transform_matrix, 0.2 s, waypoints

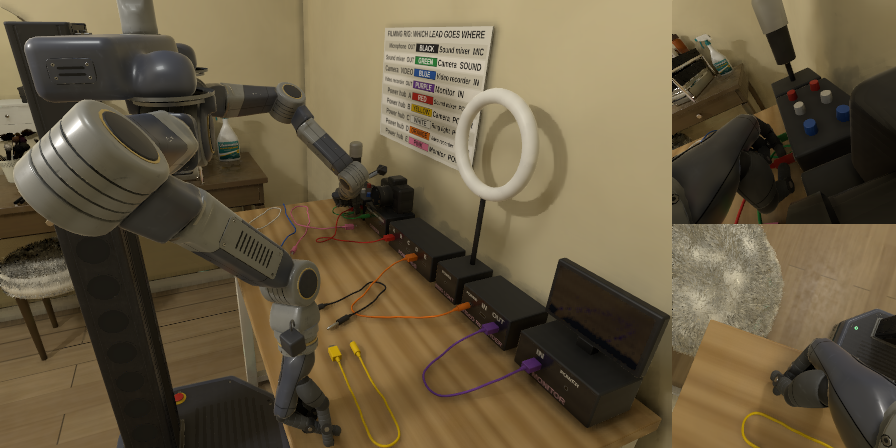R 251 -495 26, 61 -35 -71, -77 -3 -64, 0, tips 30 55 118, 19 40 121, 6 45 63, -10 43 56, -22 42 51. L 556 275 29, 28 18 -94, 11 -98 -15, 1, tips 16 -35 106, 19 -56 108, 7 -45 63, -10 -42 56, -22 -42 51. Base. Camera 131 -900 567, 27 87 -43, 96 -29 0
right matrix: -0.206 -0.765 0.610 0.251 -0.935 -0.031 -0.354 -0.495 0.290 -0.643 -0.709 0.026; gripper: 0.000; thumb: 0.030 0.055 0.118; index: 0.019 0.040 0.121; middle: 0.006 0.045 0.063; ring: -0.010 0.043 0.056; little: -0.022 0.042 0.051
left matrix: 0.953 0.115 0.279 0.556 0.065 -0.981 0.181 0.275 0.294 -0.155 -0.943 0.029; gripper: 0.001; thumb: 0.016 -0.035 0.106; index: 0.019 -0.056 0.108; middle: 0.007 -0.045 0.063; ring: -0.010 -0.042 0.056; little: -0.022 -0.042 0.051
base: 0.000 0.000 0.000

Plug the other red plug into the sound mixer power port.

right matrix: -0.204 -0.773 0.600 0.252 -0.935 -0.028 -0.353 -0.495 0.290 -0.633 -0.717 0.026; thumb: 0.021 0.077 0.105; index: 0.025 0.014 0.102; ring: -0.011 0.043 0.055; little: -0.021 0.042 0.051
left matrix: 0.955 0.114 0.275 0.562 0.065 -0.982 0.180 0.276 0.290 -0.153 -0.945 0.029; gripper: 0.000; thumb: 0.019 -0.045 0.101; index: 0.020 -0.046 0.102; ring: -0.010 -0.042 0.057; little: -0.021 -0.042 0.051
